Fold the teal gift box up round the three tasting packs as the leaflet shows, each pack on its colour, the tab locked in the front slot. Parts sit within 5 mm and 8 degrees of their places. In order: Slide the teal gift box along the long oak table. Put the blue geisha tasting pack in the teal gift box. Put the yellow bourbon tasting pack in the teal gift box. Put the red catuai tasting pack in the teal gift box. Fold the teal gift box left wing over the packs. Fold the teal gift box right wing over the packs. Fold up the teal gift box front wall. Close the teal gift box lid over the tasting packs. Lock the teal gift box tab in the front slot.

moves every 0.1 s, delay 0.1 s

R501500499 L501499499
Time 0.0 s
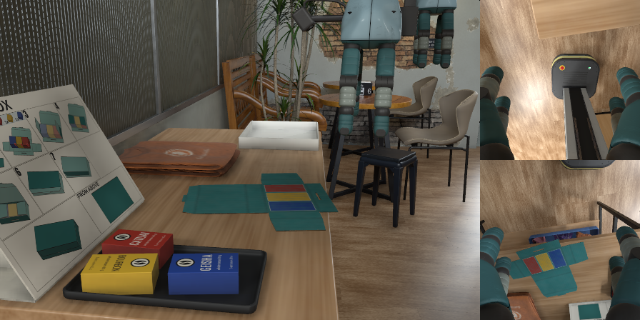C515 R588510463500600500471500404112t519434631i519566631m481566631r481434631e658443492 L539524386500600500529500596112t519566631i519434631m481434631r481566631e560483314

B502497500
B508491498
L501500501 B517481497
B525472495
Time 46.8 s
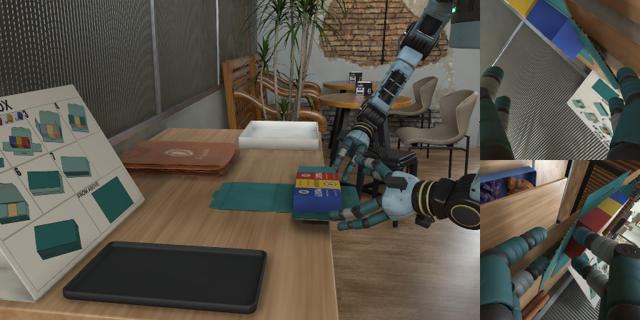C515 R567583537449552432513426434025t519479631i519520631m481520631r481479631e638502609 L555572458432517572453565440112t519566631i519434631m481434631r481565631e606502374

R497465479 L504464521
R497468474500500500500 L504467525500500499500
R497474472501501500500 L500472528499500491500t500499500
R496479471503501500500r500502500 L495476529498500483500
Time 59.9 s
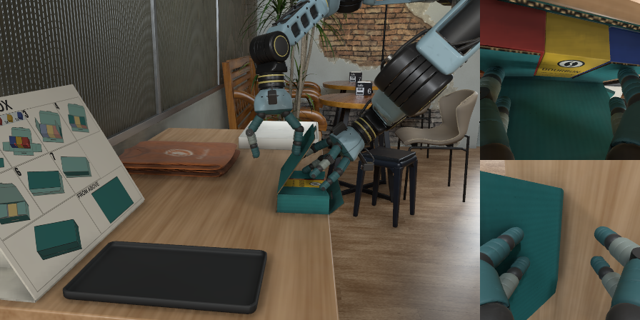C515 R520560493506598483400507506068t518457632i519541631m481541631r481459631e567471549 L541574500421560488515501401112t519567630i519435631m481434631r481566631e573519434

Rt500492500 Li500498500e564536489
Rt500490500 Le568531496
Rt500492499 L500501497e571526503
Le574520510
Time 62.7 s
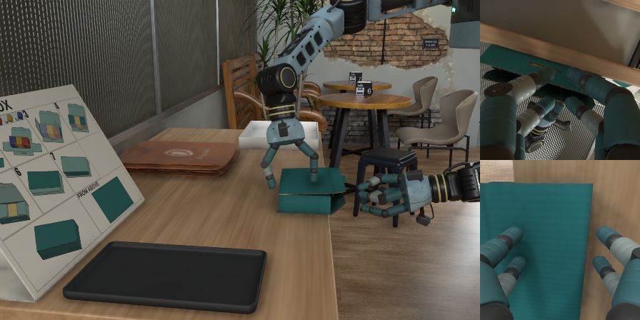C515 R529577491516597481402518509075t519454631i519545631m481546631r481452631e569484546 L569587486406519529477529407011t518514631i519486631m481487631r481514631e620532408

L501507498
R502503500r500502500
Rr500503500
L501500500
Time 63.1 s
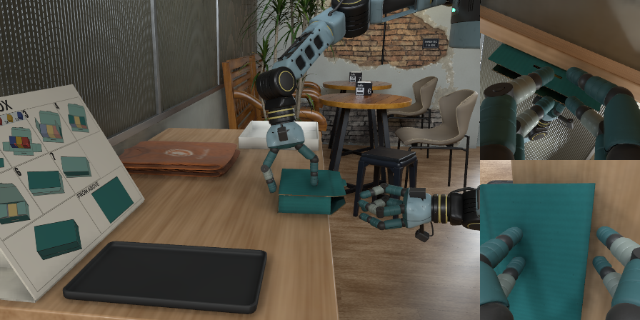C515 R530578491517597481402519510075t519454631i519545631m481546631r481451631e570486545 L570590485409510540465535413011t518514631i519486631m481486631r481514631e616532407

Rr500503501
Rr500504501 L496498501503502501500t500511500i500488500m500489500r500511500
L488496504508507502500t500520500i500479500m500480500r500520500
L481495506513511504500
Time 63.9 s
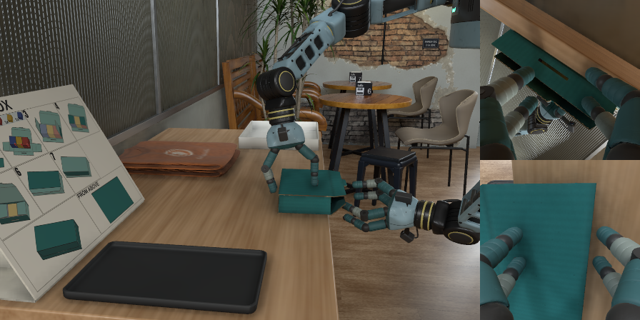C515 R530578491517597482402519510075t519454631i519545631m481546631r481452630e570486545 L563588487416498555451546426052t518534631i519466631m481466631r481534631e610531408

R504502500 L488491502501502501500
R505502500 L489493502498502501500r500501500
R506503499r500505501 L490495501497502501500
R506504499 L492496501497502501500
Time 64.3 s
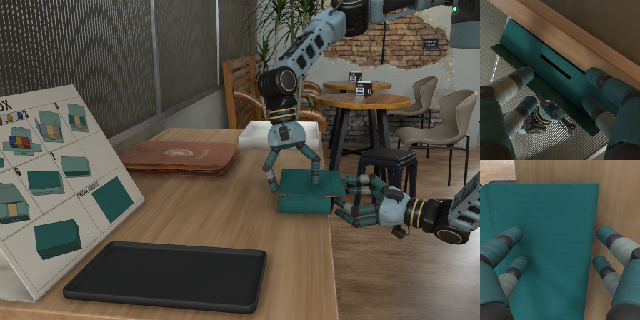C515 R531578491517597482402519510075t519454631i519545631m481546631r481455631e569485545 L559585488418496557448548429052t518534631i519465631m481466631r481534631e607530407

hold
Rr500501501
Rr500499501 L497498501r500503501
Rm500499500r500498501
Rr500497501
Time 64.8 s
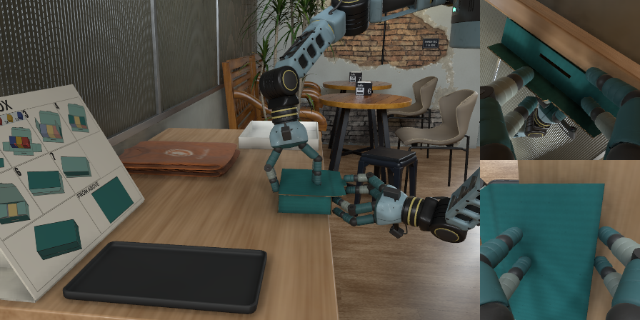C515 R532578490517597482402519509076t519454631i519546631m481547631r481458631e569485546 L558585487419497558447546429052t518534631i519465631m481466631r481532630e606529405

Rr500496501 Lr500504502
Rr500495501 L498499501497500501500
Rr500494501 L498500500493500501500r500505502
Rm500498499 L498501499490499501500r500506501
Rr500493500 L499501498488499501500
Rr500492500 L499502497485500501500
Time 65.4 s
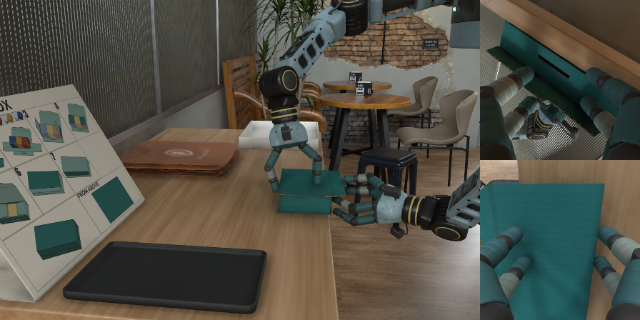C515 R531578490517597482402519509076t519454631i519546631m481546631r481458631e569485546 L558585487418499557448543426052t518534631i519465631m481466631r481532631e606529404

L500503496483503502500r500508501
Rr500493500 L500504495481505503500
Rm500499501 L500504495480505503500r500509500
Rr500497501 L499504495481502503500e497494490
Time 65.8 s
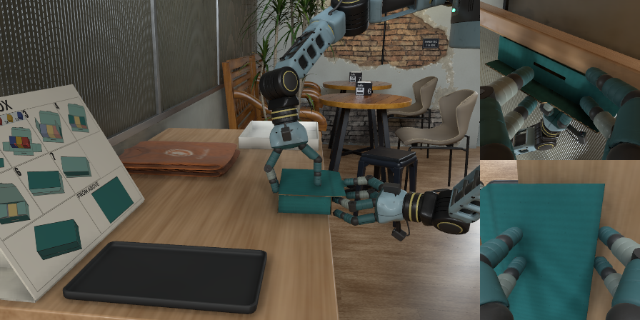C515 R531578490517597482402519510076t519454631i519546631m481546630r481452631e569485546 L558586486419508558446529421052t518534631i519465631m481466631r481531631e606527401

L499504496481498502500r500510500
Rr500499501 L498504497484492502500r500510500
Rm500498500r500500501 L496503499487487501500r500510500
Rr500501500 L495502500493484501500m500504500r500509500
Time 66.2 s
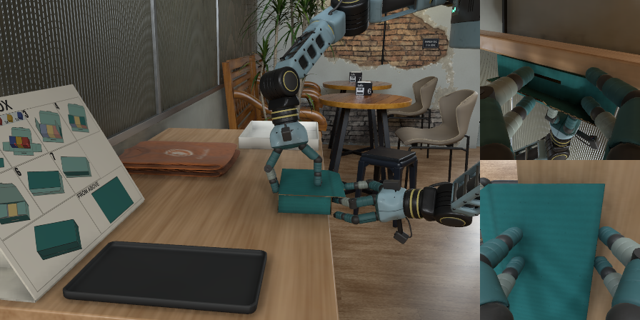C515 R531578490517597482402519510076t519454631i519547631m481547631r481451631e569485546 L558587485418517555446512417052t518534631i519465631m481463631r481534631e607526399

Rr500502500 L495501501498482500500
Ri500498499 L494500502502483499500m500506500
Rr500501500 L493499504505484498500r500504500
Rm500495501 L493498504506487498500m500509500r500502500
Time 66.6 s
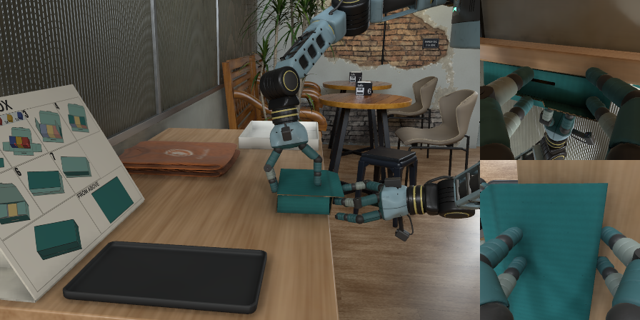C515 R531578490517597482402519509078t519454631i519549631m481549631r481453631e569485546 L557588484411518541460508409052t518534631i519465631m481461631r481539631e611529403

Ri500494501m500493501r500499501 L493498503506489498500m500510500r500500501
Ri500492501m500490501 L493498502505492498500m500511501r500499501
Ri500490501m500489501 L493498501m500512501r500498501
Ri500488501m500487501r500497501 Lm500513501r500497500
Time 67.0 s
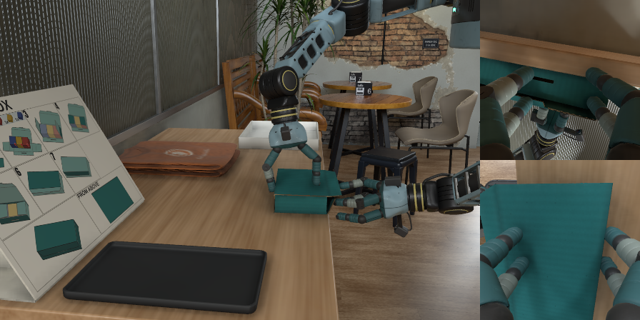C515 R531578490517597482402519509081t519454631i519552630m481552630r481456631e569485546 L557587485407517533469515406052t518534631i519465631m481461630r481540632e613531407

Ri500487501m500486501r500496501 Lm500514501r500496500
Ri500486501m500485501 L493500500498500499500m500516500r500495499
R505504500i500485501m500484501r500496501 L495501498492505500500m500517500
Ri500485501m500483501 L497502497489511501500m500517499r500496499
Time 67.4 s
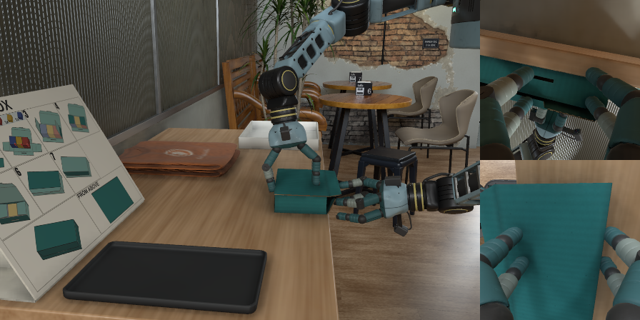C515 R531578490517597482402519509080t519454631i519551630m481552630r481455631e569485546 L557587485407517533470516406052t518534631i519465631m481461631r481537632e613531407

Ri500486500m500485500 L501502497490517501500m500511499r500497500
Ri500489500m500488500 L504501498494520501500m500505499
Ri500491500r500505500 L504500498498522501500m500501500
Rm500491500r500506500 L504499500504520500500m500498500
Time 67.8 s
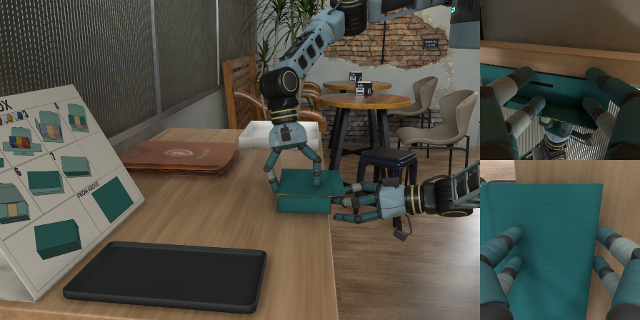C515 R531578491516597482402518510073t519454631i519543631m481544631r481448631e569485546 L557588484413520544456506410052t518534631i519465631m481476631r481534631e610529402

Ri500493500r500508500 L503498502511517499500m500496500
Ri500493501m500492500r500509501 L503497503517512498500m500495500
Ri500494501r500510501 L502496505520508497500m500494500r500501501
Ri500495501m500493501r500511501 L501495506521503497500m500493500r500502501
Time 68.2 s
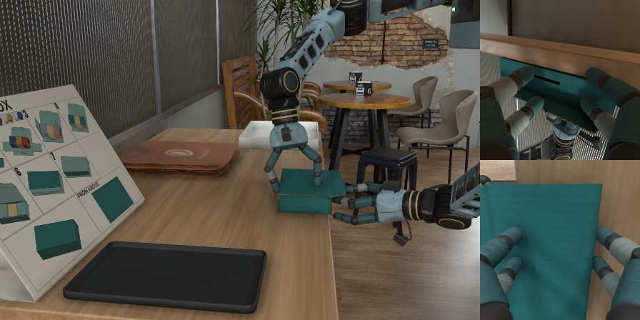C515 R531578491516597482402518510073t519454631i519543631m481543631r481448630e569485546 L558588485422515561441514421052t518534631i519465631m481473631r481531630e605525397

Rr500513501 L500494507521496496500m500493500r500503501
Ri500496500m500494500r500514501 L498494507518491495500m500493500r500504501
Rm500494500r500514501 L497495506514486495500
Ri500496500m500494500r500515501 L496496505508483495500m500494501r500505501
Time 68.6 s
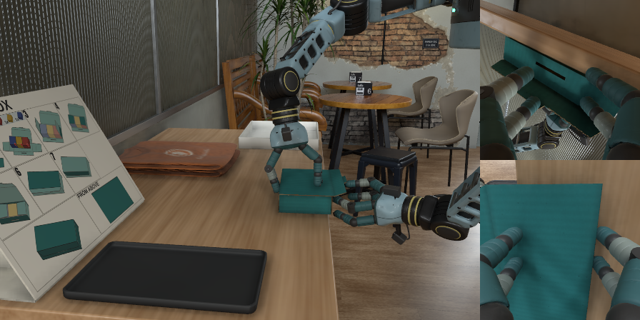C515 R531578491516597482402518510073t519454631i519544632m481544632r481449630e569485547 L558586486422504562442533425052t518534631i519465631m481469630r481531631e605527401

Ri500496500m500494500r500515501 L494497503501481494500m500495501
Rr500515501 L495499501496483494500r500506501
Ri500496500m500494500
Rr500515501 L497500501r500507500
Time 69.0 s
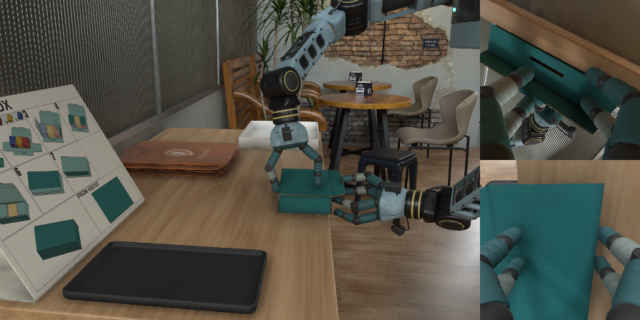C515 R532578491516597482402518510075t519454631i519545631m481546631r481452630e569485546 L557585487412506547458540418052t518534631i519465631m481462631r481532631e609530405

Rr500515501 Lm500502501
Lm500503501r500507500
Rr500516501 L498500500m500504500r500507500
hold
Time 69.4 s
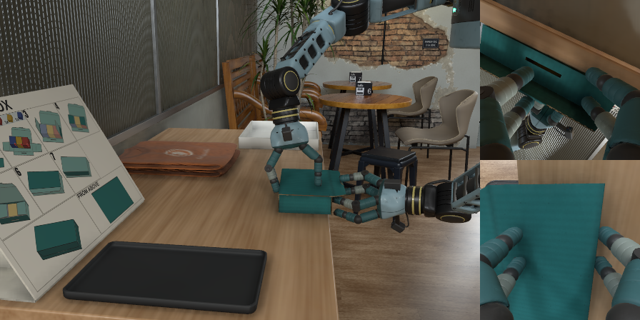C515 R532578491517597482402519510075t519454631i519546631m481546631r481452631e569485546 L557585487410508543463539415052t518534631i519465631m481462631r481533631e610531406

Lm500504500
Rr500517501 Lm500504500
L498501500500501500500m500505500
L499500500502504501500r500506500
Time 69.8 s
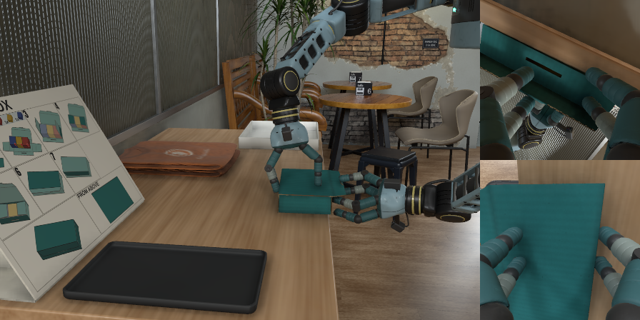C515 R532578491517597481402519510075t519454631i519546631m481546631r481452631e569485546 L557585487410508543463539415052t518534631i519465631m481463631r481534631e610531406

L501500500505508503500m500505500
Rr500517500 L501500500507511504500m500505500
Rr500518500 L502501500505513504500
L502503499497514504500m500504499r500504501
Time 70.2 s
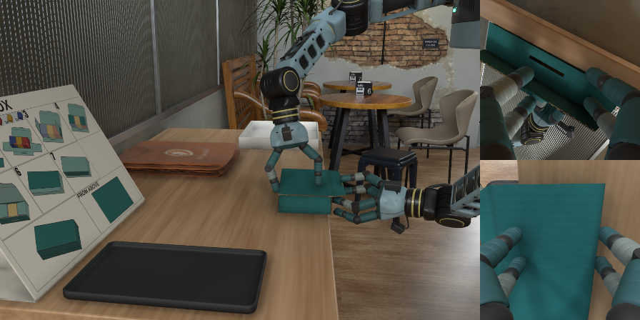C515 R532578491517597482402519510076t519454631i519546631m481546631r481453631e569485546 L557585487413504549457541419052t518534631i519465631m481465631r481536631e609530405

L501504498489514504500m500504499r500503501
L500505496481510504500m500503499r500502501
Rm500492501r500518501 L499505496478505503500r500501501
L498505497478499502500m500499500
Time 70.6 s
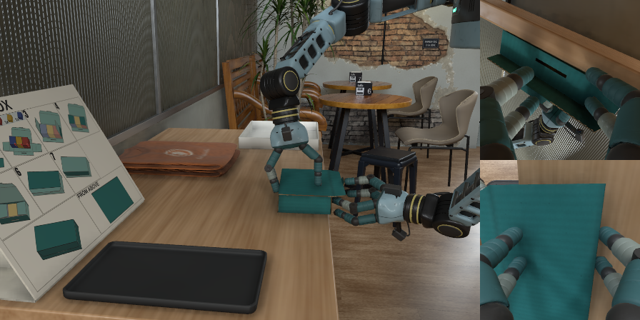C515 R532578490517597482402519510076t519454631i519546631m481547631r481453631e569485546 L558586486420505559445533423052t518534631i519465631m481469631r481537631e606528401

Rr500519500 L497504498481493501500m500497501
L496502500485488501500r500502501
L495501500490484500500
Rm500491500 L495500501495483499500e511510516
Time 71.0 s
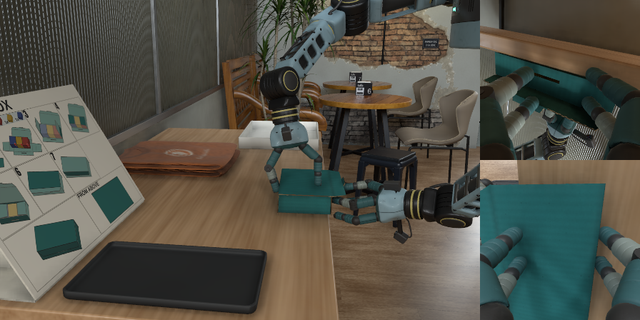C515 R532578491517597482402519510076t519454631i519546631m481547631r481453631e569485546 L558587485417515553449515416052t518534631i519465631m481467631r481533631e608527400

L496500502499483498500r500505501
L496499502502485498500
L497499502504488498500r500507501
L497498502505491498500r500508501
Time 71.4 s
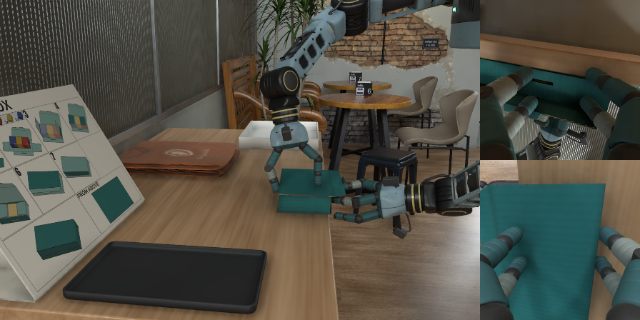C515 R532578491517597482402519510076t519454631i519546631m481547631r481454631e569485546 L556587485409518537464513407052t518534631i519465631m481466631r481531631e612530405

L498498502505494498500m500499499r500507500
L498498501504496499500r500507500
hold
Rm500490500
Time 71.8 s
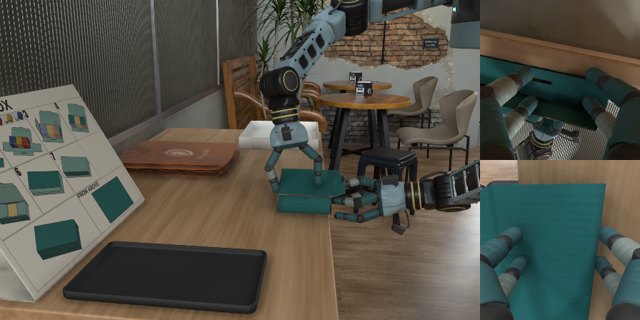C515 R532578491517597482402519510076t519454631i519546631m481547631r481454631e569485546 L556587486407518531472518406052t518534631i519465631m481466631r481535632e613532408

L499500500499502500500r500504500
Ri500494501 L500501498493507501500
Rr500519500 L502503497489513502500m500499501
L503503496489518502500r500502500
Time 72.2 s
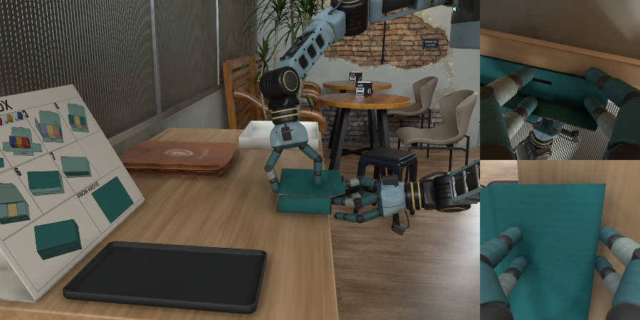C515 R532578490517597482402519510076t519454631i519547631m481547631r481454631e569485546 L556587485407518532471516406052t518534631i519465631m481466630r481536631e613532407

L503502497492521502500
Ri500493500 L503500498496522501500m500501500
L503499500502522500500r500499500
Rm500489500 L502498502510518499500r500497500
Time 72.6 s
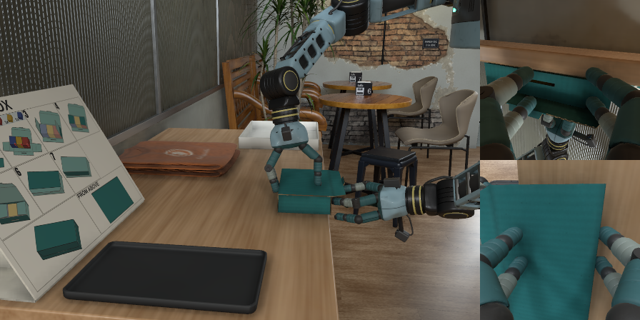C515 R532578490517597482402519510076t519454631i519547631m481547631r481454631e569485546 L558588484414520548453507412052t518534631i519465631m481465631r481539631e609528400

L501497504516514499500r500497500
L502497506521510498500r500498501
L501496506522505497500r500498501
Ri500493500 L500495506522498496500
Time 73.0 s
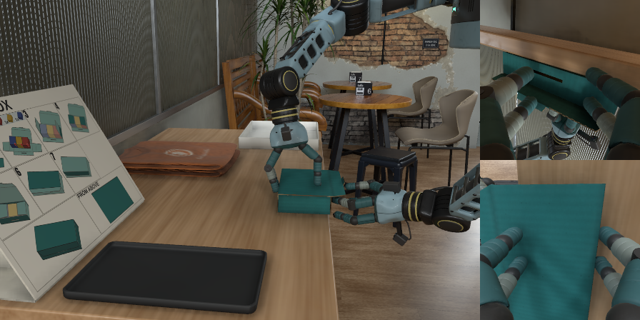C515 R532578491517597482402519510076t519454631i519546631m481546631r481454631e569485546 L558587485423512563440518422052t518534631i519465631m481466631r481535631e605526398

L499495506520492495500
L499495506516487494500
L498496505510484494500r500502501
L496497503502482494500
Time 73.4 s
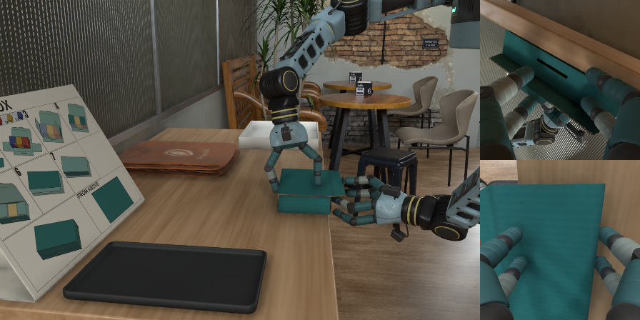C515 R532578491517597482402519510075t519454631i519546631m481546631r481454631e569485546 L558585487420501560445538426052t518534631i519465631m481466631r481532631e605528403

L496499502496482494500r500504500
hold
Rm500489500 Lr500505500
Lr500505500
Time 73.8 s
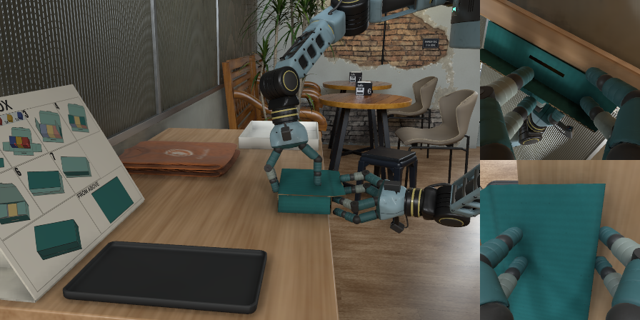C515 R532578491517597482402519510076t519454631i519546631m481546631r481454631e569485546 L557585487411506545461541418052t518534631i519465631m481465631r481532631e610531406

L499500500499499499500r500505500
hold
Lr500505501
Lm500502501
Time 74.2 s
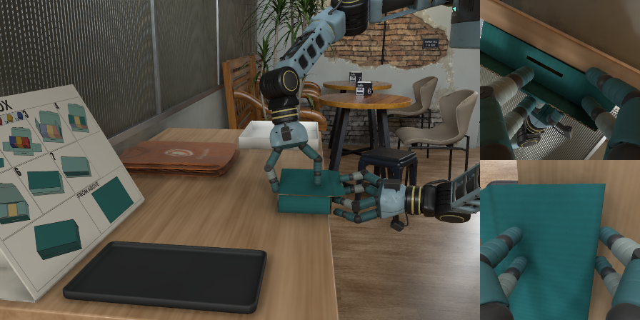C515 R532578491517597482402519510076t519454631i519546631m481546631r481454631e569485546 L557585487410507543464541416052t518534631i519465631m481465631r481533631e611531406

L499500501502501500500
L499499502508503500500r500505501
L499498504513503500500m500502500r500505500
L499497505513498498500r500505500
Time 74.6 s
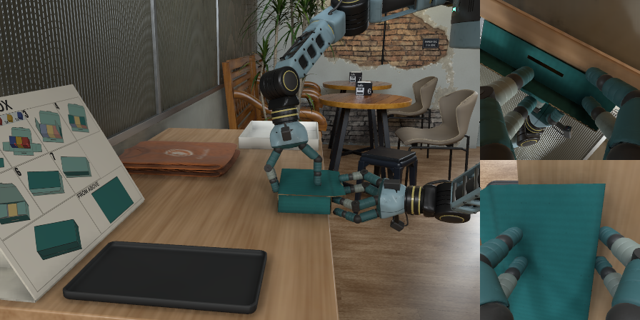C515 R532578491517597482402519510076t519454631i519546631m481546631r481454631e569485546 L557585487410506543463543417052t518534631i519465631m481465632r481534631e610531406

L497497505510494496500
L497498504506494496500m500500499
Rm500488500r500518499 L498499503
Lm500499500
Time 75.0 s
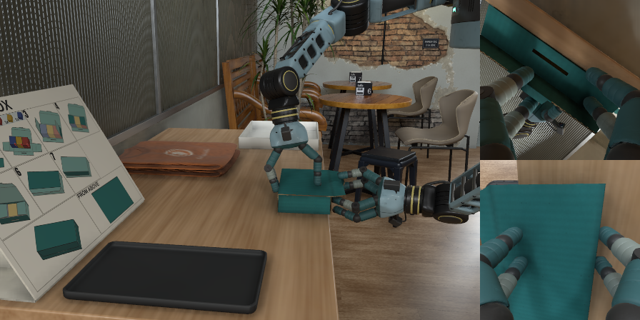C515 R532578491517597482402519510076t519454631i519546631m481546631r481454631e569485546 L556584488409503540467553422052t518534631i519465631m481467631r481535631e611532409

Lr500503501
hold
Rr500517500 Lr500502501
L499500501497500500500
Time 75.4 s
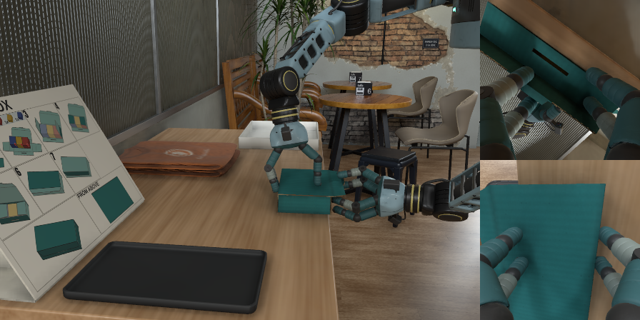C515 R532578491517597482402519510076t519454631i519546631m481546631r481455631e569485546 L556583488408504539469554422052t518534631i519465631m481466631r481535631e611532409

Ri500492500 L498501500490499499500
L498501498484499500500
L499502496482504502500
L501502495484510505500r500502500
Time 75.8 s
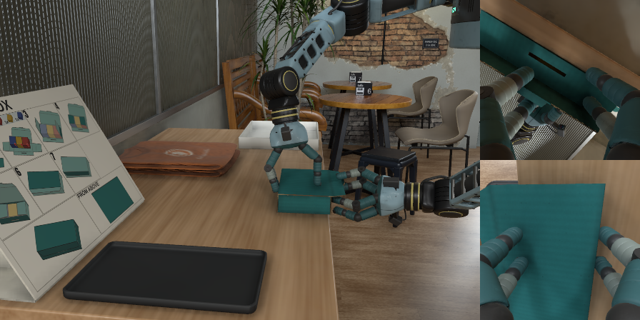C515 R532578491517597482402519510075t519454631i519546631m481546631r481455631e569485546 L556584488408508537470546416052t518534631i519465631m481466631r481535631e612532408

Rr500516501 L502502495487515506500
L503503496489517506500r500502500
L502503496489517506500
L502503496487515505500
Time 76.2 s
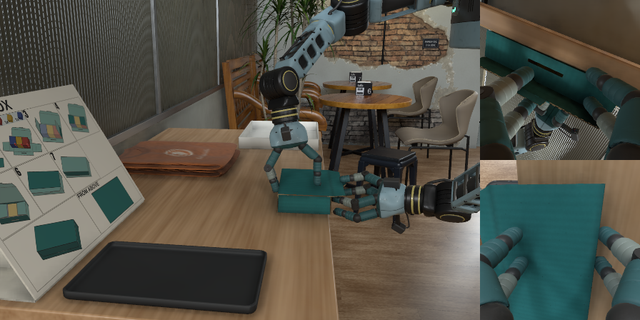C515 R531578491517597482402519510075t519454631i519546631m481546631r481455631e569485546 L557585487413510548457532416052t518534631i519465631m481465631r481535631e610530404

Ri500493500 L501503497484511504500r500500501
L500504497482506503500
L499504498482501503500e499497496
Rr500516501 L497504499484495502500
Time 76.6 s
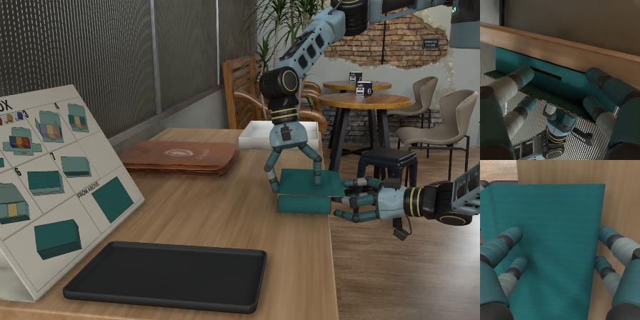C515 R531578491517597482402519510075t519454631i519546631m481546631r481455631e569485546 L558586485418515555447517417052t518534631i519465631m481464631r481535631e608527399

Rr500515501 L496503500486489502500m500502500
L495502501490485501500m500503500
L494501503494483501500m500505500
L494500503499483500500r500501500
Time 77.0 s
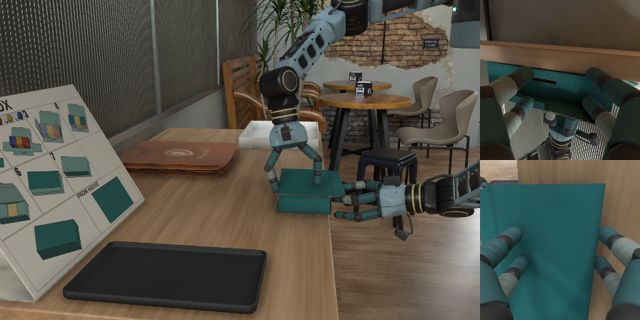C515 R532578491517597482402520510075t519454631i519546631m481546631r481455631e569485546 L557587485413520544456505410052t518534631i519465631m481462631r481534631e610528401

Rr500514500 L495499503503485499500m500506499
L496498503505487498500
L497498502505490498500
L498498502504493499500m500503500r500505501
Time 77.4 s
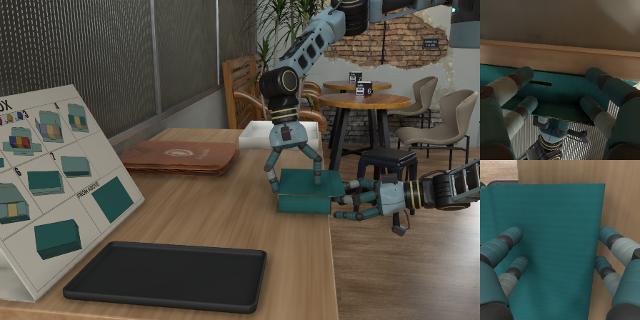C515 R531578491518597482402520510075t519454631i519546631m481546631r481455631e569485546 L556587485407519531470508405052t518534631i519465631m481467630r481531631e613531407

hold
Rr500513500 Lr500505501
L498498500501500499500m500501501r500505500
Lr500505500
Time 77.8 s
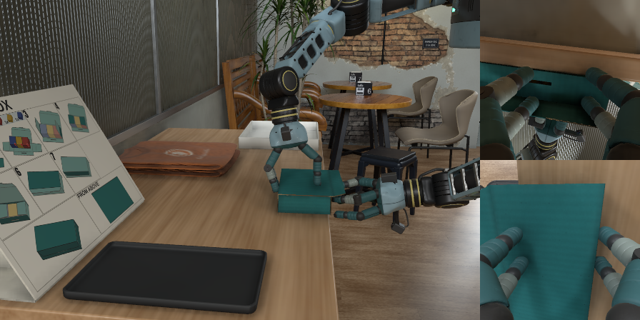C515 R531578491517597482402519510075t519454631i519546631m481546631r481455631e569485546 L556587486406519527474510404052t518534631i519465631m481468630r481533632e614532409

Lm500500501
L498499500
Lr500504500
Lm500500501
Rr500512501
Lm500499500r500504500
Ri500493501 L499499500500501500500
L499500499497504501500
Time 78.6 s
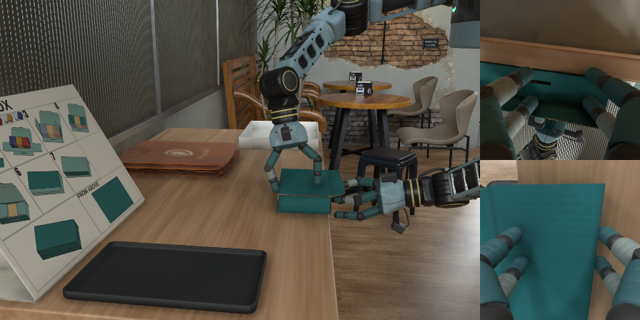C515 R531578491517597482402519510075t519454631i519546631m481546631r481455631e569485546 L556587486406520528474510404052t518534631i519465631m481467632r481535631e614532408

L500501499495507501500
Rr500512501 L501502498493509501500r500503500
L501502498493512501500m500499500
L502502498494514501500
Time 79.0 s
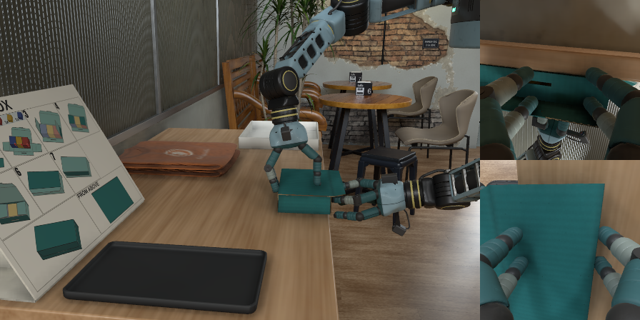C515 R531578491517597482402519510075t519454631i519546631m481546631r481455631e569485546 L556587485407520532469506405052t518534631i519465631m481466631r481535631e613531407

Ri500494500 L502502498495517500500
L503502499496519499500r500501501
Rr500511501 L502502500499519499500
L502501502504519498500r500498502
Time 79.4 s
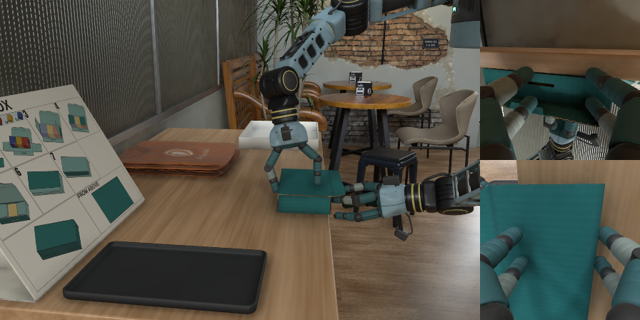C515 R531578491517597482402519510075t519454631i519546631m481546631r481455631e569485546 L557588484413522545454500411052t518534631i519465631m481466631r481538630e611528401

L501499503510519498500
L502498504513520497500r500498501
L502498504515518497500
L501498504517512497500
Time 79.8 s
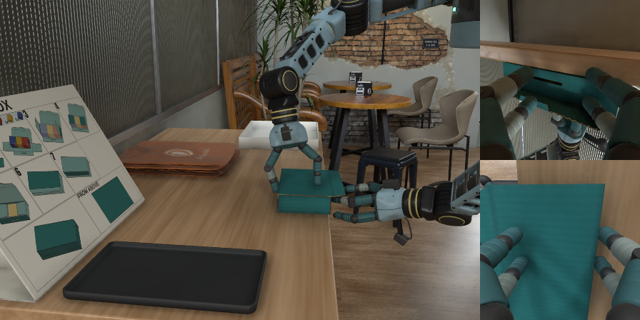C515 R531578491517597482402519510075t519454631i519546631m481546631r481454631e569485546 L558588485424518562438508422052t518534631i519465631m481466631r481534631e605525397

Ri500494500r500511501 L501498505518507497500
L501497505519503497500
Rr500511501 L501496506520501497500r500503501
Rm500489501 L501496506520500497500r500504501
